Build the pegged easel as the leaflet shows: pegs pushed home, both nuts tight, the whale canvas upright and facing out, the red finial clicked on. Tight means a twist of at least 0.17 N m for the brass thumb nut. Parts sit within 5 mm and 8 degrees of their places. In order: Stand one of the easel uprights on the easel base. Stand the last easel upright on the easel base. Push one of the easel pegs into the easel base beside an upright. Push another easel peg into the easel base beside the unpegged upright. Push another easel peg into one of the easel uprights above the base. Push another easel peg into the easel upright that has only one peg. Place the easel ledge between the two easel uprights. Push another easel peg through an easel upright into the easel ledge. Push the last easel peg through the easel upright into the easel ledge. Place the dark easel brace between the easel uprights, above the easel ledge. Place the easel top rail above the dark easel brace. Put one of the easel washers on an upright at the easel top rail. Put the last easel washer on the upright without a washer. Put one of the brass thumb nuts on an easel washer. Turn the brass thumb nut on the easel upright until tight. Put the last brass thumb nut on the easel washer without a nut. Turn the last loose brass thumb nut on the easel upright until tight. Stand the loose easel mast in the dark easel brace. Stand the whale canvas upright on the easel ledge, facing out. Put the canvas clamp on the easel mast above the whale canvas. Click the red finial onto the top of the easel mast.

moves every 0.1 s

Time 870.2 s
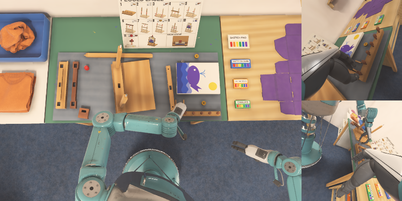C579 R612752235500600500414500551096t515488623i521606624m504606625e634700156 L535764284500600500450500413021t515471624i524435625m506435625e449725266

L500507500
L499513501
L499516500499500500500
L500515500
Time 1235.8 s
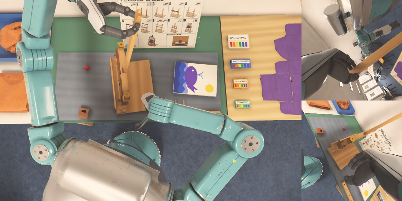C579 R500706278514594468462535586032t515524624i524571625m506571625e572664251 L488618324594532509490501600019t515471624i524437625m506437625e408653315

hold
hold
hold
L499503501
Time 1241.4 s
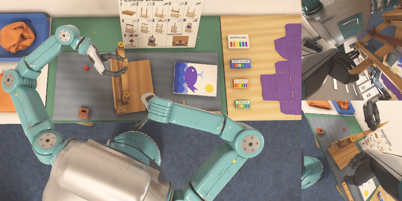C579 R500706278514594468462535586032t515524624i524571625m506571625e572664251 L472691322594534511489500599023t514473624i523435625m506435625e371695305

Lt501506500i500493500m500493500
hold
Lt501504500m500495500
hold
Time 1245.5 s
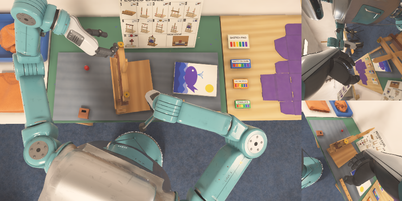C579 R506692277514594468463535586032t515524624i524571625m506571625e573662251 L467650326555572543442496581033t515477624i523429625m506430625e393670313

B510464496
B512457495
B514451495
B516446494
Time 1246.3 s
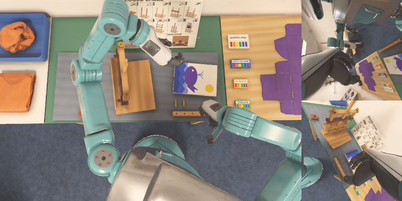C579 R557692268513594468466535587032t515524624i524571625m506571625e621662239 L520650318556572541445496584033t515477624i523429625m506430625e443670308

B519433492
B519433493
B518435493
B517438493
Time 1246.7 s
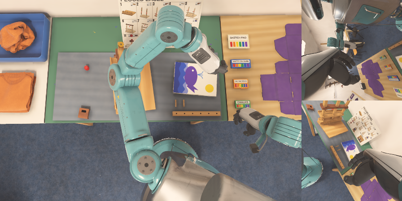C579 R589692261512594468468535588032t515524624i524571625m506571625e652662231 L553650312557572539447496585033t515477624i523429625m506430625e476670304

B516442493
B515446494
B514452495
B512458495
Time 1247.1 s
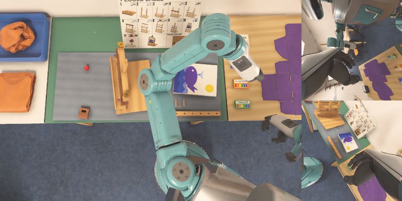C579 R613692255511594467469534589032t515524624i524571625m506571625e676662224 L579650307558572538449496586033t515477624i523429625m506430625e502670300

B510465496
B508472497
B506481498
L498500501 B503489498
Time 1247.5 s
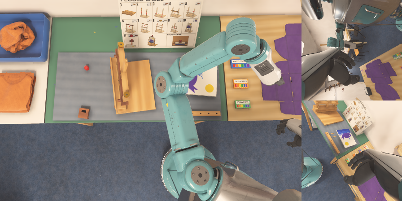C579 R625692252511594467470534589032t515524624i524571625m506571625e690662220 L591650305558572538449495586033t515477624i523429625m506430625e516670297

hold
hold
hold
hold
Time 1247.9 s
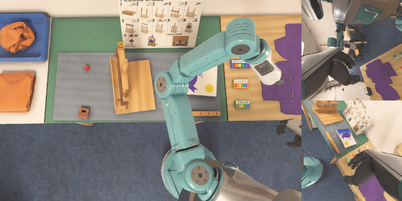C579 R624692252511594467470535589032t515524624i524571625m506571625e690662219 L590650305558572538450496586033t515477624i523429625m506430625e517670297

hold
hold
hold
L505515500498495504500
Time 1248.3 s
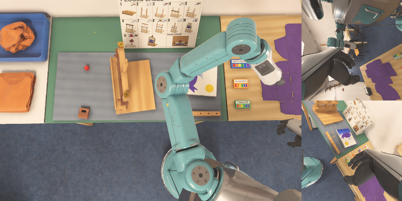C579 R625692252511594467470535589032t515524624i524571625m506571625e691662219 L591650305558572538449496586033t515477624i523429625m506430625e517670297

L511530500497490509500
L515540501496487511500
L515543502496486512500
L514546504496485512500
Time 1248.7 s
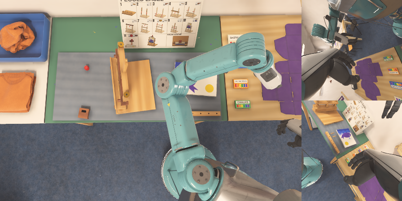C579 R625692252511594467470535589032t515524624i524571625m506571625e691662219 L596668305537583543435490575033t515477624i523429625m506430625e518674297

L514547505496485512500
L513547507496486512500
L511547508496486512500
L509548509496486513500
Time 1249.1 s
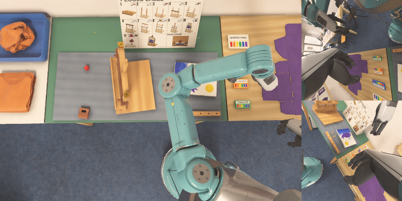C579 R625692252511594467470535589032t515524624i524571625m506571625e691662219 L600688309512590543423482561033t515477624i523429625m506430625e521680297

L506548509497486513500
L504548510497486513500
L502548510497486513500
L500549511498486513500
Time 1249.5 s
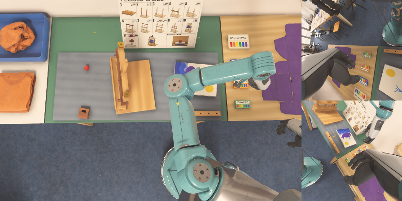C579 R625692252511594467470535589032t515524624i524571625m506571625e691662219 L601706312489591539417470547033t515477624i523429625m506430625e526685296

L497549511498486513500
L496549511498487513500
L494549510498487513500
L494548510498487513500
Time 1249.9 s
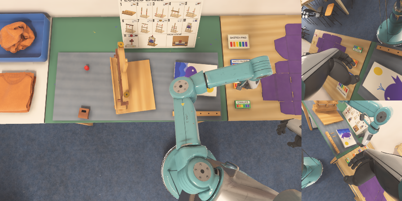C579 R625692252511594467470535589032t515524624i524571625m506571625e691662219 L598729317462587530417453530033t515477624i523429625m506430625e530691295

L493548509498486513500
L493549508498486514500
L493550507498487514500
L494550507499488514500
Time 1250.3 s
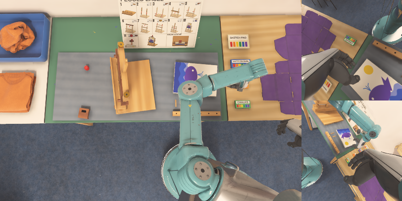C579 R625692252511594467470535589032t515524624i524571625m506571625e691662219 L594747320442579519422439517033t515477624i523429625m506430625e538696293

L496549506499488513500
L498544504499489512500
L499536502500491510500
L500521501500495505500
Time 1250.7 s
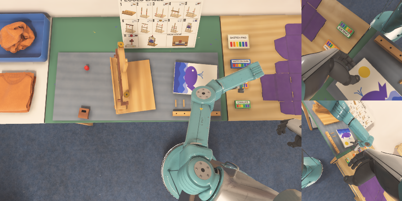C579 R625692252511594467470535589032t515524624i524571625m506571625e691662219 L592766321426567506434426506033t515477624i523429625m506430625e551701288

hold
hold
hold
hold
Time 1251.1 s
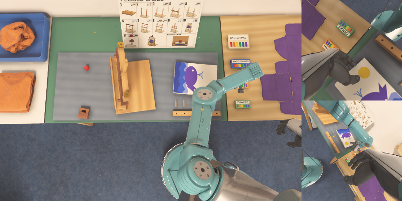C579 R625692252511594467470535589032t515524624i524571625m506571625e691662219 L592766321426567506433426506033t515477624i523429625m506430625e552701288

L501511499
L502522498
L501527498
L499523500501500500500
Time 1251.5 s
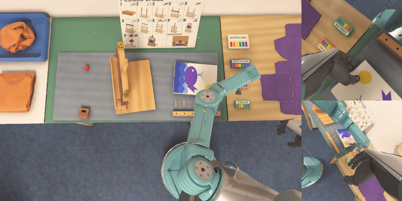C579 R625692252511594467470535589032t515524624i524571625m506571625e691662219 L593775321426567506433426506033t515477624i523429625m506430625e555703285

L493515501
L487507501
L481503502
L479501502e479500506
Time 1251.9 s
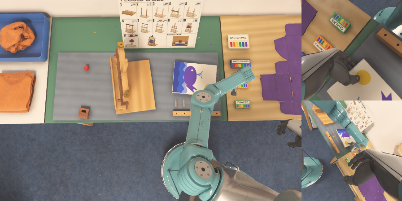C579 R625692252511594467470535589032t515524624i524571625m506571625e691662219 L588777321427568507433426505032t515477624i523429625m506432625e552705285

L483494501m500497501
L490484501
L494473500
L493466501
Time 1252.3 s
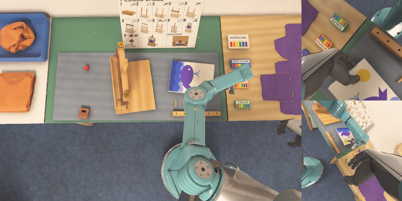C579 R625692252511594467470535589032t515524624i524571625m506571625e691662219 L584769321426567507433426505033t515477624i523429625m506428626e544703288

L490463501
L488463501m500501500
L485464501m500502500
L483464502
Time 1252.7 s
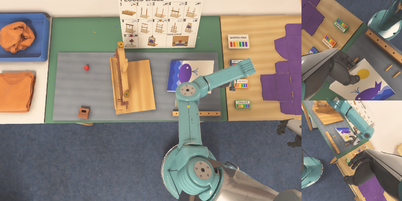C579 R625692252511594467470535589032t515524624i524571625m506571625e691662219 L579756322426567507433426505034t515477624i523429625m506428626e536698292

L480466502m500503499
L477468502
L474470502499500496500
L471472503499500491500m500502499
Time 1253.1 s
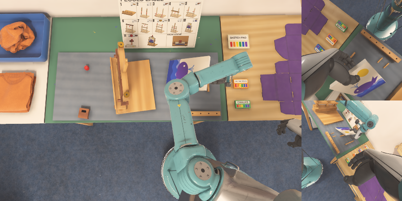C579 R625692252511594467470535589032t515524624i524571625m506571625e691662219 L568741323429570507430429506033t515477624i523429625m507429625e525693293

L467476503498499486500e451485495
L465478503498499483500e446485489
L464481503498500481500
L463484503498500481500
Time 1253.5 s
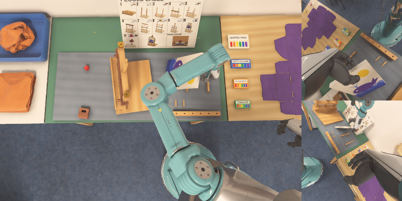C579 R625692252511594467470535589032t515524624i524571625m506571625e691662219 L555733324449586505414449507032t515477624i523429625m507430625e503688289

L462487503498500481500
L463490503498500482500
L468496503498500485500
L475501502499499489500m499500500
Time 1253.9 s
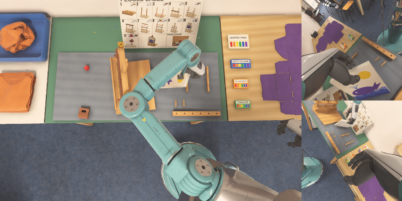C579 R625692252511594467470535589032t515524624i524571625m506571625e691662219 L543730325469595503405469508032t515477624i523429625m507430625e485681279

L486503501499499494500
L495502501500500498500m500500501
hold
Lt500498500i500503500
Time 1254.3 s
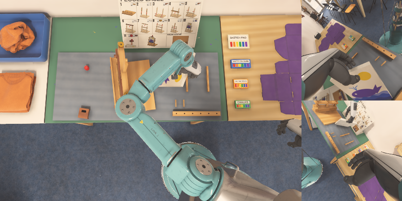C579 R625692252511594467470535589032t515524624i524571625m506571625e691662219 L539730325474597503404474508033t515477624i523429625m506430626e482679277

L499500500t500496500i500505500m500500499
Li500505500m500500499
Lt500496500i500505500
Lt500496500i500505500
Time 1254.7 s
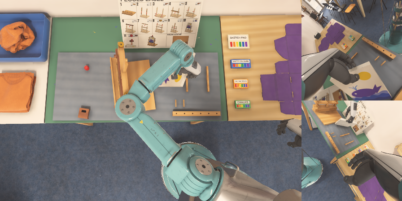C579 R625692252511594467470535589032t515524624i524571625m506571625e691662219 L539730325474597503404474508026t515473624i523435625m506429625e482679277

Li500505500
Lt500497500i500505500m500500501
Lt500497500i500506500
Lt500497500i500501499
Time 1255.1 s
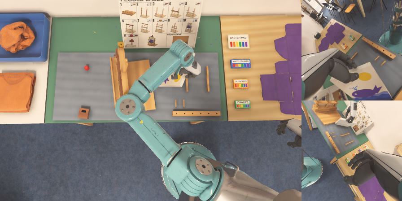C579 R625692252511594467470535589032t515524624i524571625m506571625e691662219 L539730325474597503404474508019t516469624i524441626m506429626e482679277

Lt500497500
Lt500497500m500500499
Lt499497500i500499500
Lt499497500i500498500
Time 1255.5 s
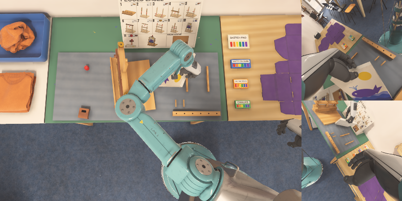C579 R625692252511594467470535589032t515524624i524571625m506571625e691662219 L539730325474597503404474508016t515465624i524440625m507429625e482679277

Lt500497500i500498501
Lt500497500
Lt500497500
Lt500497500
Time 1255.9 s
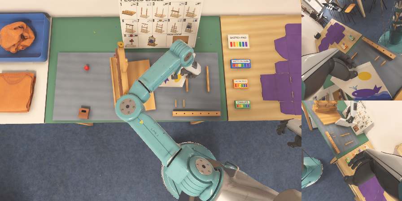C579 R625692252511594467470535589032t515524624i524571625m506571625e691662219 L539730325474597503404474508014t515462624i524438626m507428625e482679277

Lt500497500
Lt500497500
Lt500497500
Lt500499500i500502499
Lt501494497i500505498m500504499
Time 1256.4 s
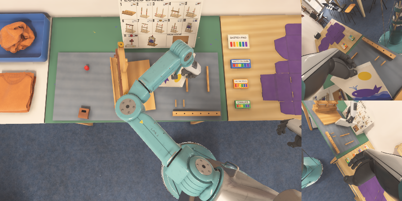C579 R625692252511594467470535589032t515524624i524571625m506571625e691662219 L539730325474597503404474508010t515458624i524438626m507428625e482679277

Lt502484493i499510497m500509497
Lt503475487i498514495m499514495
Lt502481490i498510496m499511496
Lt503483491i498512496m499507498
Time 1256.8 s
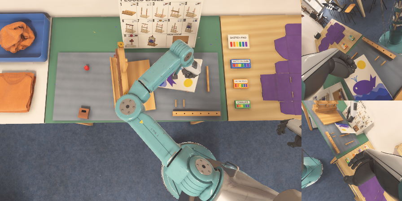C579 R625692252511594467470535589032t515524624i524571625m506571625e691662219 L539730325474597503404474508000t515446619i524443624m506439622e482679277

Lt500513506i500498502m501495504
Lt500511506i500501502m501498504
Li500503501m501500503
Li500506500m500504501
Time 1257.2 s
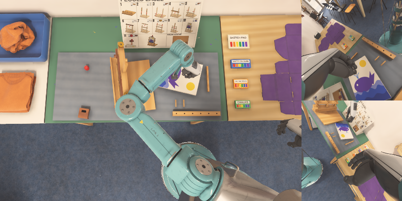C579 R625692252511594467470535589032t515524624i524571625m506571625e691662219 L539730325474597503404474508001t515456624i524444626m507437626e482679277

L505506499500500502500t501512500i500494499m500501499
L513516496500502506500t501517500i500486500m500494500
L522527493500503510500t500521500i500479501m500488500
L528534491501504512500t500516500i500485500m500488500
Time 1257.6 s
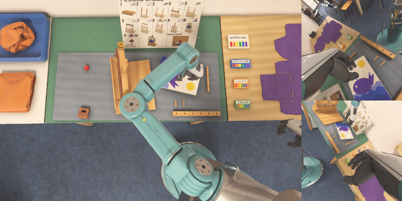C579 R625692252511594467470535589032t515524624i524571625m506571625e691662219 L544736324467594503406467510023t515471625i524433626m507433625e486684279

L531538489502505513500
L532539488503506513500
L531540488504506513500
L528541489504506513500
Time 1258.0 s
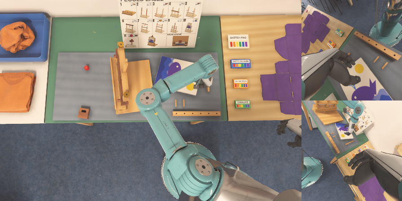C579 R625692252511594467470535589032t515524624i524571625m506571625e691662219 L556753319450586510415449516040t515480625i524426625m507426625e500694285

L523539491503506511500
L516532494503504507500
L509522497502503504500
L504510499
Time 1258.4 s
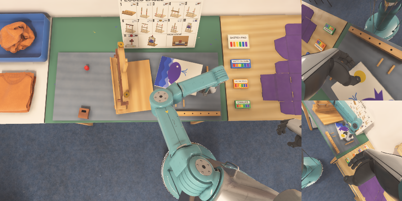C579 R625692252511594467470535589032t515524624i524571625m506571625e691662219 L563766317441579516423439518040t515480625i524425625m507426625e511702286

hold
L500500500
hold
L499502500
L499510500
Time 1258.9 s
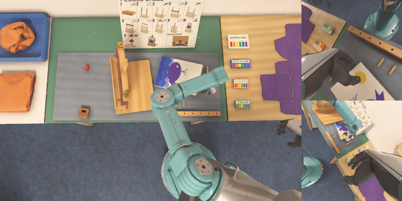C579 R625692252511594467470535589032t515524624i524571625m506571625e691662219 L563767317441579517423438519040t515480625i524425625m507426625e511702286

L498519500
L499520499
L499517500
L497512502501500501500
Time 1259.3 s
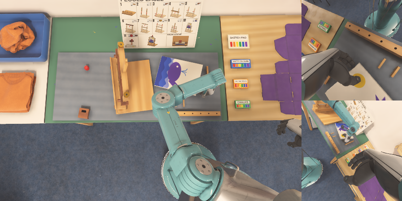C579 R625692252511594467470535589032t515524624i524571625m506571625e691662219 L562774317441579517424438519040t515480625i524425625m507426625e512705284

L494508504501500502500t500499500i500501500m500501500
L493504508501500503500
L493502512501500505500t500498500i500503500m500502500
L496501515502500507500t500495499i500502500
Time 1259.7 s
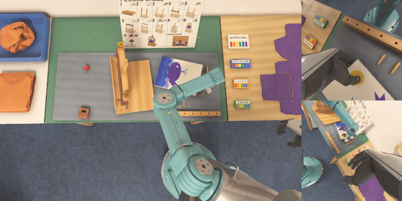C579 R625692252511594467470535589032t515524624i524571625m506571625e691662219 L559776320437576518427435518038t515480625i524426625m507427625e514705285

L500501517502500508500t500490498i499504499m500503499
L502501518502500506500t501484497i499507499m500506499
L502500519502500504500t501489498i499505499m500505499
L502500519501500503500
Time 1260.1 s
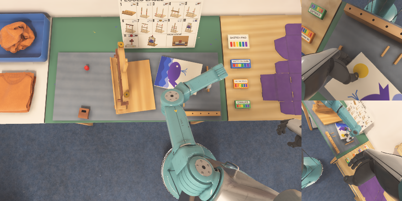C579 R625692252511594467470535589032t515524624i524571625m506571625e691662219 L559776327430569519433428516022t516468623i523431625m506432624e522705287

L502500518501500503500t499510502i501498501m500498501
L502496514500500502500t499513502m500497501
L501491508t498513502i501498501m500497501
L499486504499500500500t500504500
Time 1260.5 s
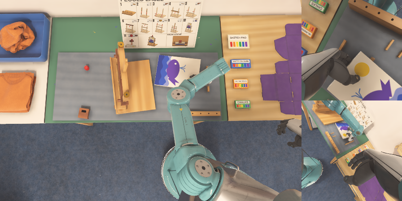C579 R625692252511594467470535589032t515524624i524571625m506571625e691662219 L560775333428567519435426516032t515477624i524429626m507430625e527704288

L498483502t500499500
L497480501t500497500e492489505
L497478501t500498500i500501500
L496477501
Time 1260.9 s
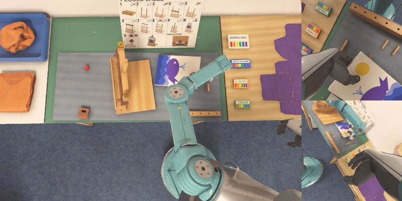C579 R625692252511594467470535589032t515524624i524571625m506571625e691662219 L559767334428567519435426516034t515477625i524428626m507429625e524700290

L494478501m500501500
L493477502i500502499
L493479502
L496487501
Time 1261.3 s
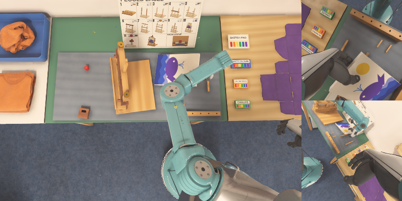C579 R625692252511594467470535589032t515524624i524571625m506571625e691662219 L556758334428567519435426516033t515477624i524430625m507429625e520696291

hold
hold
L500500500
Li499501500
Lt500495500i500499500m500505500
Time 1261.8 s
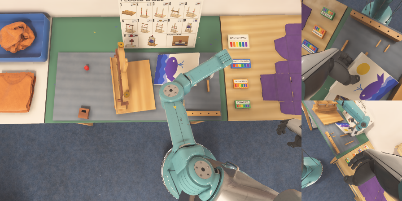C579 R625692252511594467470535589032t515524624i524571625m506571625e691662219 L556756334428567519435426516032t515477624i524429625m507430625e520696291

hold
Lt500495500m500502500
Lt500495500m500499500
Lt500496500
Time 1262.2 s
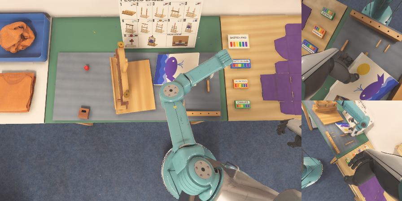C579 R625692252511594467470535589032t515524624i524571625m506571625e691662219 L556756334428567519435426516026t515471624i524429625m507431626e520696291

Lt500496500
Lt500496500
Lt500496500
Lt500496500
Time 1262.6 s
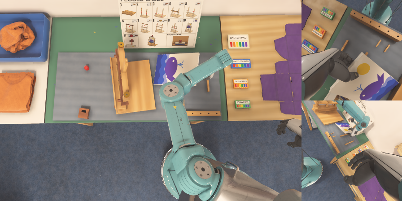C579 R625692252511594467470535589032t515524624i524571625m506571625e691662219 L556756334428567519435426516022t515467624i524429625m507430626e520696291

Lt500496500
Lt500496500
Lt500496500
Lt500496500
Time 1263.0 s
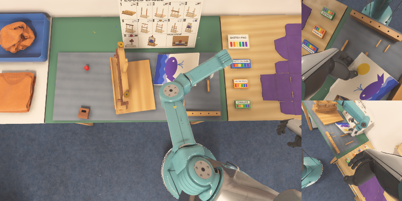C579 R625692252511594467470535589032t515524624i524571625m506571625e691662219 L556756334428567519435426516017t516461625i524429625m507430626e520696291

Lt500496500
Lt499496500
Lt500498499i499501500m500504499
Lt500495497i499503499m500506498
Lt501492496i499505499m499508497
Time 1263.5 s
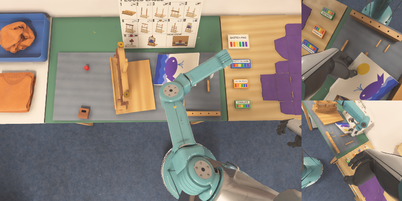C579 R625692252511594467470535589032t515524624i524571625m506571625e691662219 L556756334428567519435426516014t515459624i523429625m507431626e520696291

Lm499506498
hold
hold
L498489500499500494500
L496477500499499488500
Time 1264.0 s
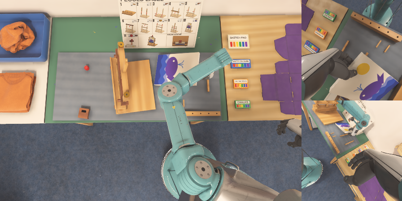C579 R625692252511594467470535589032t515524624i524571625m506571625e691662219 L556754335432571518431430517013t515459624i523430625m506431625e518696291

L494471500498499486500
L493472500498500486500
L492473501498500485500
L490475502498500485500
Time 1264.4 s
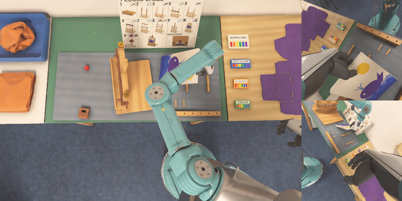C579 R625692252511594467470535589032t515524624i524571625m506571625e691662219 L553743335448584516418446518013t516459624i523430625m506432625e507691289

L488477502498500486500
L487478502498500486500
L486480502497500486500
L485483502497500485500
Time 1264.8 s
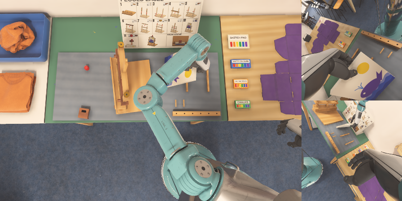C579 R625692252511594467470535589032t515524624i524571625m506571625e691662219 L549734335467594513408465520013t516459624i523430625m506432625e497687286

L484485502498500485500
L482486502498500486500
L482488503498500486500t499493497
L484490503498500487500
